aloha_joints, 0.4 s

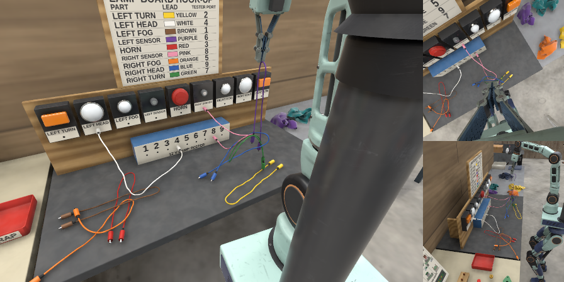R joints 6 3 -9 79 2 87 -8, 461 -109 442, 19 -3 -98, -13 -99 0, 0. Torso joints 359. Base. Camera -158 268 558, 81 -28 -52, -33 -94 -1
[0.107, 0.045, -0.163, 1.381, 0.030, 1.525, -0.142, 0.00, 0.359, 0.000, 0.000, 0.000]

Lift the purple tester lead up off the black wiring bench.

[0.107, 0.044, -0.163, 1.381, 0.030, 1.526, -0.141, 0.00, 0.359, 0.000, 0.000, 0.000]
